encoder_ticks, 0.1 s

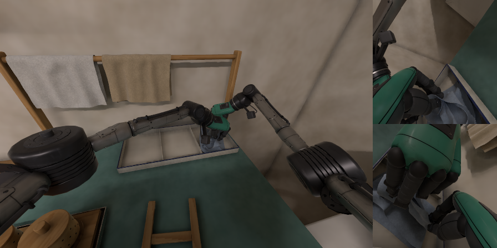R joints 75 23 -32 43 79 -81 -82, 687 -210 56, 26 6 -96, 14 99 10, 0, tips 14 38 125, 24 48 125, 6 49 125, -10 43 58, -22 41 52. L joints 91 1 -88 60 91 -40 -38, 593 -198 57, 38 -12 -92, -3 99 -14, 0, tips 13 -40 125, 25 -49 125, 6 -53 125, -10 -43 56, -22 -42 51. Torso joints 241. Base. Head -6 26. Camera 149 -9 423, 83 -9 -55, -10 -100 1
2899,2312,1682,2537,2943,1127,1110,0,14,38,125,24,48,125,6,49,125,-10,43,58,-22,41,52,3085,2060,1048,2735,3080,1597,1611,0,13,-40,125,25,-49,125,6,-53,125,-10,-43,56,-22,-42,51,241,0,0,2048,1984,2341

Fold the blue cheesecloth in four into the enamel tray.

2897,2313,1686,2530,2945,1132,1107,0,16,48,122,22,44,123,6,45,124,-11,42,57,-21,41,52,3083,2052,1046,2727,3076,1599,1611,1,17,-58,118,22,-41,122,6,-45,121,-10,-43,56,-21,-41,51,241,0,0,2048,1984,2342
